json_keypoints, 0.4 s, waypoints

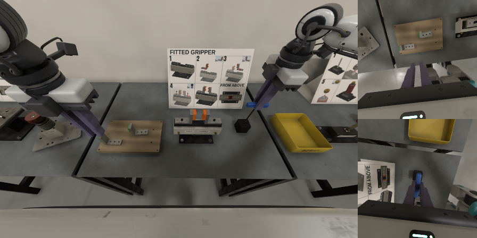R 479 -311 1022, 0 0 -100, -100 3 0, 15. L 334 246 1058, 0 0 -100, -1 -100 0, 16. Base. Head 0 52. Camera 145 0 1359, 62 0 -79, 0 -100 0
{"right": {"points": [478.5, -311.4, 1142.4, 496.2, -311.6, 1022.4, 461.4, -310.4, 1022.3]}, "left": {"points": [333.7, 246.4, 1178.1, 333.4, 228.4, 1058.1, 333.7, 264.4, 1058.1]}, "base": [0.0, 0.0, 0.000], "head": [-0.001, 0.908]}

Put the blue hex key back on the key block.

{"right": {"points": [478.6, -312.2, 1135.4, 491.4, -313.0, 1015.4, 466.1, -312.7, 1015.4]}, "left": {"points": [333.6, 246.5, 1178.3, 333.3, 228.6, 1058.3, 333.6, 264.6, 1058.3]}, "head": [-0.002, 0.906]}
